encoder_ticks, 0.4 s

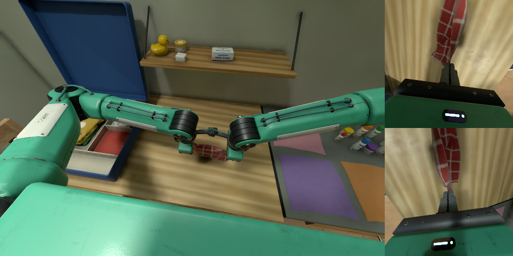R joints 97 31 -115 131 65 -73 15, 439 -95 126, 26 0 -97, 97 -1 26, 2. L joints 76 32 -93 129 59 -91 8, 439 72 129, 26 -1 -97, -97 0 -26, 2. Torso joints 643. Base. Head 9 52. Camera 130 12 647, 61 9 -79, 15 -99 0
3152,2403,743,3534,2786,1215,2220,2,2915,2408,995,3515,2725,1008,2135,2,643,0,0,2048,2147,2634

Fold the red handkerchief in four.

3095,2375,701,3589,2630,1166,2340,0,2870,2396,933,3570,2589,985,2212,0,643,0,0,2048,2145,2634
